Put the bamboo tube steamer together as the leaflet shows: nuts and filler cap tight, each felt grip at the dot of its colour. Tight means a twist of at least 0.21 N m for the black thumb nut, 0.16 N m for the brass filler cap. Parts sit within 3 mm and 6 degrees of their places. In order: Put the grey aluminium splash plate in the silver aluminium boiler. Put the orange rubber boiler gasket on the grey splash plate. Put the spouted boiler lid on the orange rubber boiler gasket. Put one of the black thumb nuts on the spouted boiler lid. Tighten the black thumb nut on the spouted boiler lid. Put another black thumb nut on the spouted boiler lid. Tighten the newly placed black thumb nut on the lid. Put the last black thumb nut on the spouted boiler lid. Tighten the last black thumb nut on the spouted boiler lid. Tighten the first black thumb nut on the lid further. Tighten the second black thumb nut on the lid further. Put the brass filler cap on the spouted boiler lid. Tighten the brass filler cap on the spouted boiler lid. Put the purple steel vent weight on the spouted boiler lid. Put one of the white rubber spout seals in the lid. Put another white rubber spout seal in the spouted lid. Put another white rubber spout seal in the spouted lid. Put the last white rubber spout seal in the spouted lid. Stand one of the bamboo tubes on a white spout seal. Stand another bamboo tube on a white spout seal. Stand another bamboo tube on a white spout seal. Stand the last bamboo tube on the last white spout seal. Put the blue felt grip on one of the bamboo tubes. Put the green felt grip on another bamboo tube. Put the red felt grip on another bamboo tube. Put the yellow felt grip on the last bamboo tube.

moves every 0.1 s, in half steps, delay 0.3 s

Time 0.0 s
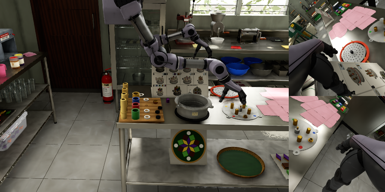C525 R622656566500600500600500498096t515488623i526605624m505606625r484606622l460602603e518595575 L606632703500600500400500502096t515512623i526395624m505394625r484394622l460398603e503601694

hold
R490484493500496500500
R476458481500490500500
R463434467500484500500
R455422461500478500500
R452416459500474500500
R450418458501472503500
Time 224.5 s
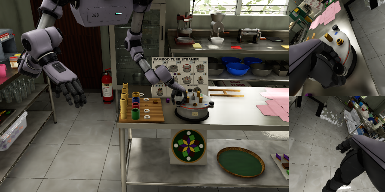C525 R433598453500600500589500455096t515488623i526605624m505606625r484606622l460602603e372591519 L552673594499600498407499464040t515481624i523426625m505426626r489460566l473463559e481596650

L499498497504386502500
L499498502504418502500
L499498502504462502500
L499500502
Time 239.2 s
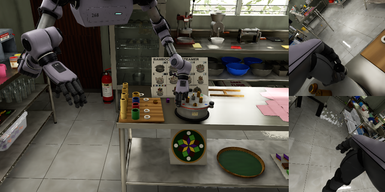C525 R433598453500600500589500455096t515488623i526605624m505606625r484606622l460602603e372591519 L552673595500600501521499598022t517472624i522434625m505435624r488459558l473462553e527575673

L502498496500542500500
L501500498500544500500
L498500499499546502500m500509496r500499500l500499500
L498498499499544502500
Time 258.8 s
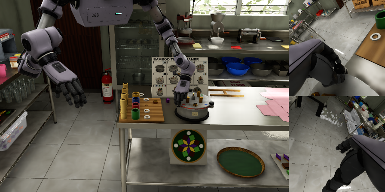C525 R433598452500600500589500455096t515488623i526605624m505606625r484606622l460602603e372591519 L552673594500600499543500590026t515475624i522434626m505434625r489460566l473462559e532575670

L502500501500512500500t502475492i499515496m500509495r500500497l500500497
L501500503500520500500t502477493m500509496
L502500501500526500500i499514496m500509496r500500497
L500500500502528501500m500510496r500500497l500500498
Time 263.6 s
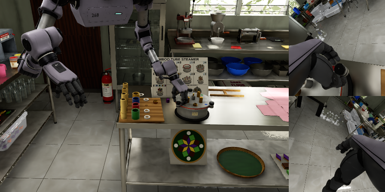C525 R433598453500600500589500455096t515488623i526605624m505606625r484606622l460602603e372591519 L552672595500600500421500562044t516483624i523424625m505424625r489460566l473462559e491587667

L502466496501468498500
L504446502
L501432503
L498422499
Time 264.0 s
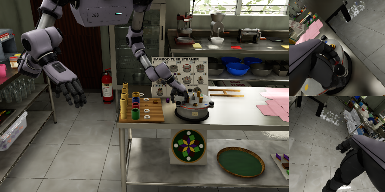C525 R433598452500600500589500455096t515488623i526605624m505606625r484606622l460602603e372591519 L552671594500600500400500509044t516483624i523424625m505424625r489460566l473462559e483592658

L497418501
L499442502
L500474500
hold
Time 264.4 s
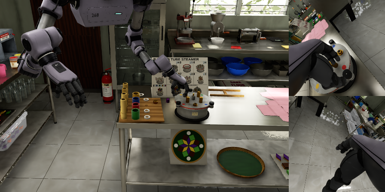C525 R433598452500600500589500455096t515488623i526605624m505606625r484606622l460602603e372591519 L552655594500600500400500506044t516483624i523424625m505424625r489460566l473462559e481589662

hold
hold
B504506500
B510517500
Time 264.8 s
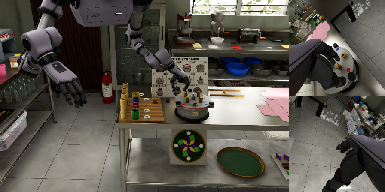C525 R433598452500600500589500455096t515488623i526605624m505606625r484606622l460602603e372591519 L552650594500600501400500506044t516483624i523424625m505424625r489460566l473462559e481588663

L504498500 B516526500
B517527500
B512518500
hold
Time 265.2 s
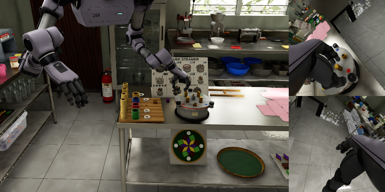C525 R438598452500600500589500455096t515488623i526605624m505606625r484606622l460602603e379591519 L557650594501600501400500506044t516483624i523424625m505424625r489460566l473462559e488588662

hold
hold
hold
hold
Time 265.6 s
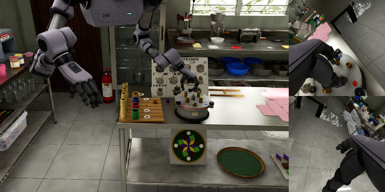C525 R446598452500600500589500455096t515488623i526605624m505606625r484606622l460602603e385591519 L564650594500600501400500506044t516483624i523424625m505424625r489460566l473462559e494588662

hold
hold
L504502500500498500500
L528508499500486500500
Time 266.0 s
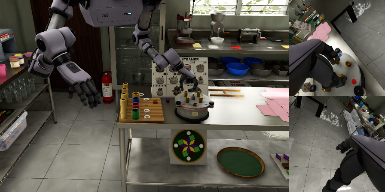C525 R445598452500600500589500455096t515488623i526605624m505606625r484606622l460602603e384591519 L564650594500600501400500506044t516483624i523424625m505424625r489460566l473462559e493588662

L553516498500472500500
L564520500500464500500
L561520500500462500500
L555518499500462500500
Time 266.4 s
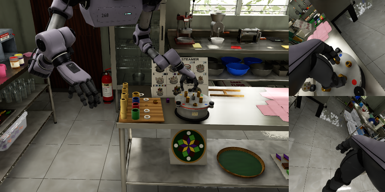C525 R445598452500600500589500455096t515488623i526605624m505606625r484606622l460602603e384591519 L567651594500600500400500500044t516483624i523424625m505424625r489460566l473462559e499591660

L556516498500462500500
L553516498500462500500
L550516499502462501500
L552518500502462501500
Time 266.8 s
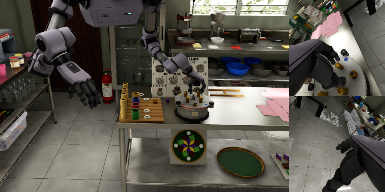C525 R445598452500600500589500455096t515488623i526605624m505606625r484606622l460602603e384591519 L580655594500600500404500472044t516483624i523424625m505424625r489460566l473462559e512595654

L556520498501462498500
L555524499501462498500
L553530498500464500500
L546538499500468500500
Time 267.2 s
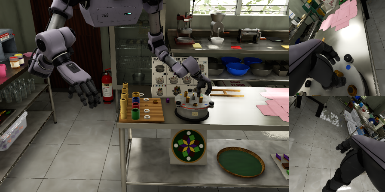C525 R445598452500600500589500455096t515488623i526605624m505606625r484606622l460602603e384591519 L589659593499600500413499450044t516483624i523424625m505424625r489460566l473462559e520598647

L536542501500474500500
L518542500500486500500
L509538500
L500524500
